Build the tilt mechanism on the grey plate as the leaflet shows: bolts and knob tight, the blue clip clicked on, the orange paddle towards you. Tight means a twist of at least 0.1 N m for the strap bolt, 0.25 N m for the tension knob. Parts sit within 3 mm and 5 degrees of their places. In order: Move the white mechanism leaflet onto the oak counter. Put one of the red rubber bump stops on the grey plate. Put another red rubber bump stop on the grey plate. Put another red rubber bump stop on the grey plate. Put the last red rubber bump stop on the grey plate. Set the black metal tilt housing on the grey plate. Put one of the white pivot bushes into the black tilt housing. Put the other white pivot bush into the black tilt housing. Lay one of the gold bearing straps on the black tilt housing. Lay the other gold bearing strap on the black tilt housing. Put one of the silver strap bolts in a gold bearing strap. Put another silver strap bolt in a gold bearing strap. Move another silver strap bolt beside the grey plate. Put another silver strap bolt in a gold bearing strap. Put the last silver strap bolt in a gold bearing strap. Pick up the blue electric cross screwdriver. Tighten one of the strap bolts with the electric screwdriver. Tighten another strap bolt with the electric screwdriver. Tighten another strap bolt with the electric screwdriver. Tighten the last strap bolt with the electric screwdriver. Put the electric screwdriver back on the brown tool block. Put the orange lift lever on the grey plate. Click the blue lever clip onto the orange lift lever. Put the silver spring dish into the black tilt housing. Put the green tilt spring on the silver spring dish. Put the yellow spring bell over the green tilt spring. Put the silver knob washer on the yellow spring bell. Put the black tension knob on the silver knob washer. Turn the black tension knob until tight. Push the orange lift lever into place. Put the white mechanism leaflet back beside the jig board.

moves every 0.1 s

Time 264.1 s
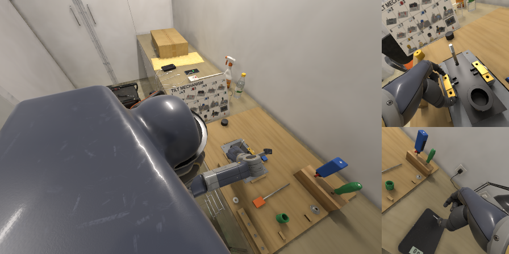C550 R616624213500600500585500553020t515523625i515571626m506543574r490540566l479539559e551629168 L565675341523597511541500409043t516493624i515415626m506455563r490457556l478459551e490634285 E567550

hold
hold
Rt500499500i500502500
Rt500492501i499510501
Rt500480501i499522501
Rt500471499i500526499
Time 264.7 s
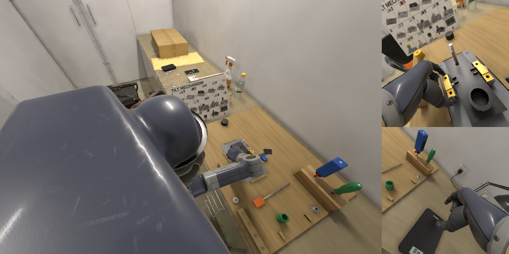C550 R616624213500600500585500553041t515510626i514587627m506543574r490540566l479539559e551629168 L565675341523597511541500409043t516493624i515415626m506455563r490457556l478459551e490634285 E567550

Rt500473497i501524497
hold
hold
hold
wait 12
Lt501486500
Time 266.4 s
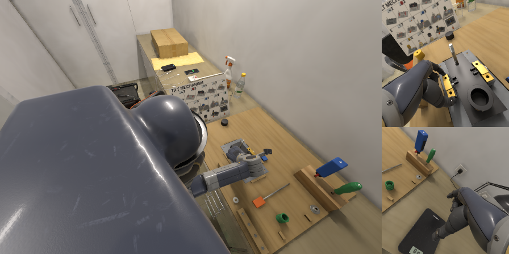C550 R616624213500600500585500553072t515488623i516606624m506543574r490540566l479539559e551629168 L565675341523597511541500409043t516493624i515415626m506455563r490457556l478459551e490634285 E567550

Lt500493500i500507500
Lt500501500i500499500
Lt500501500i500498500
Lt500503500i500497500
L499500500t500503500i500497500
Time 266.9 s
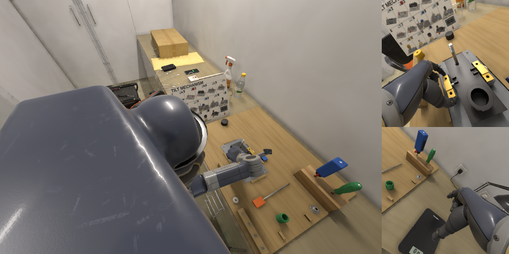C550 R616624213500600500585500553072t515488623i516606624m506543574r490540566l479539559e551629168 L565675341523597511541500409047t516496624i515412626m506455563r490457556l478459551e490634285 E567550

Lt500506500i500492500m500501503r500502502l500501502
Li500492500m500501506r500501504l500501503
Li500496500m500500507r500503504l501503504
Lm500500506r500501506l501501505
Lm500500505r500500504
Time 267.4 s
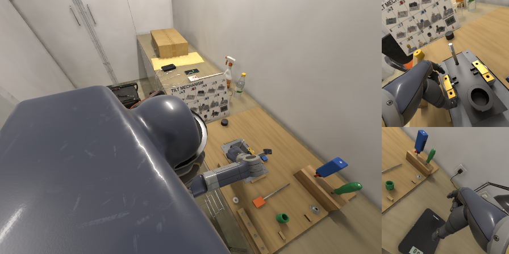C550 R616624213500600500585500553072t515488623i516606624m506543574r490540566l479539559e551629168 L565675341523597511541500409055t516501624i515405626m506456571r490460562l479461556e490634285 E567550

Lm500501504r500500504l500500503
L499499500
L499496500r500500502l500500502
L499493500
L500486500r500500501
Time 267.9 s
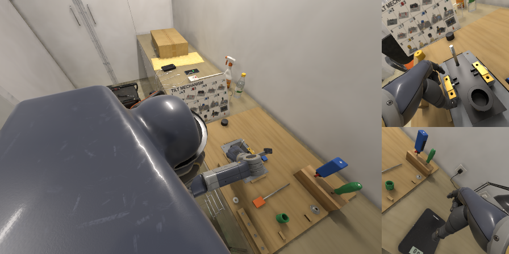C550 R616624213500600500585500553072t515488623i516606624m506543574r490540566l479539559e551629168 L565673341523597511541500409054t516501624i515405626m506457574r490459565l479461559e490634285 E567550

L500478500
L499477499
L499481499
L499488500
hold
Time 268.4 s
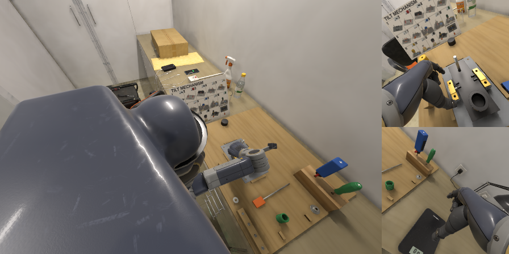C550 R616624213500600500585500553072t515488623i516606624m506543574r490540566l479539559e551629168 L565664341524597511541500409054t516501624i515405626m506457574r490460566l479461560e492634286 E567550

L499499500
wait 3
L499499500
hold
hold
B500502500
B500510500
B500521500
